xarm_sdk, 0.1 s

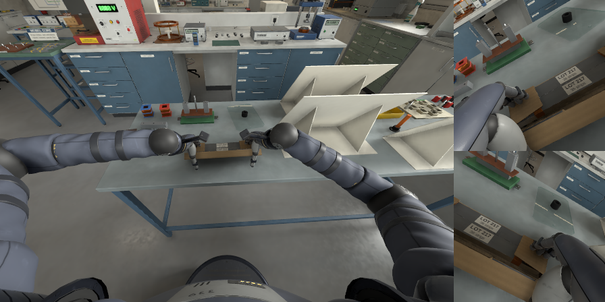R 536 -95 43, -1 20 -98, 100 7 0, 96, tips 15 -12 123, 21 106 124, 4 107 125, -13 107 122, -28 104 102. L 521 121 43, 2 -19 -98, -100 -8 -1, 96, tips 16 10 123, 21 -106 124, 4 -107 125, -12 -107 122, -28 -104 102. Base. Head 0 49. Camera 127 0 517, 66 0 -75, 0 -100 0
right.set_servo_cartesian([535.8, -94.7, 43.0, 179.8, -11.5, 94.0])
right.set_gripper_position(850)
right.move_thumb(15.3, -11.9, 122.7)
right.move_index(21.0, 106.1, 124.0)
right.move_middle(4.2, 106.6, 124.8)
right.move_ring(-12.6, 107.2, 122.0)
right.move_little(-28.3, 104.4, 102.2)
left.set_servo_cartesian([521.5, 121.0, 43.3, -179.5, -11.2, -85.8])
left.set_gripper_position(850)
left.move_thumb(15.5, 9.8, 123.3)
left.move_index(20.7, -105.7, 124.1)
left.move_middle(3.8, -106.6, 125.3)
left.move_ring(-12.4, -107.1, 121.6)
left.move_little(-27.7, -104.0, 102.4)
base.move(0.0, 0.0, 0.0)
head.move(0.0, 48.7)

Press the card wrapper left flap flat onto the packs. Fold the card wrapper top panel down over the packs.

right.set_servo_cartesian([536.0, -94.6, 42.4, 180.0, -11.5, 94.0])
right.set_gripper_position(845)
right.move_thumb(15.7, -12.6, 122.9)
right.move_index(21.1, 106.1, 124.0)
right.move_middle(4.1, 105.7, 125.7)
right.move_ring(-12.7, 107.1, 122.1)
right.move_little(-28.5, 104.5, 102.8)
left.set_servo_cartesian([522.7, 121.3, 42.1, -179.6, -11.2, -85.7])
left.move_thumb(15.6, 7.2, 124.0)
left.move_index(20.8, -105.8, 124.6)
left.move_middle(3.5, -106.6, 125.3)
left.move_ring(-12.4, -107.2, 121.4)
left.move_little(-27.6, -104.1, 102.5)
